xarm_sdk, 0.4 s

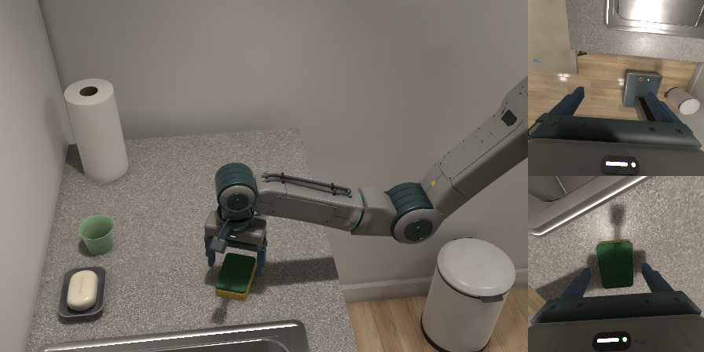R 711 -203 56, 3 0 -100, 94 -34 3, 90. L 452 379 297, 0 0 -100, 0 -100 0, 110. Camera 742 598 987, -8 -75 -66, -99 12 -1
right.set_servo_cartesian([711.2, -203.5, 55.9, 178.1, -0.7, 70.1])
right.set_gripper_position(692)
left.set_servo_cartesian([451.8, 379.3, 297.4, 180.0, 0.1, 0.0])
left.set_gripper_position(850)

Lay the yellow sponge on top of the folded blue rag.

right.set_servo_cartesian([711.2, -202.9, 22.2, 180.1, -0.2, 69.8])
left.set_servo_cartesian([450.3, 379.5, 298.0, 180.0, 0.0, 0.0])
